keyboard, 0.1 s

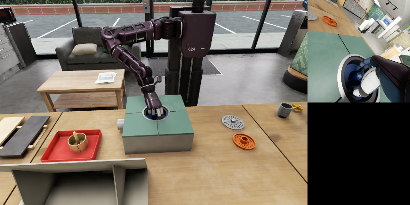R 7 490 597, 0 100 -1, 45 -1 -89, 44, tips 12 11 104, 20 68 105, 5 67 105, -8 34 55, -18 33 50. Base. Camera 567, -1 57 82, 100 1 0

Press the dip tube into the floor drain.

-
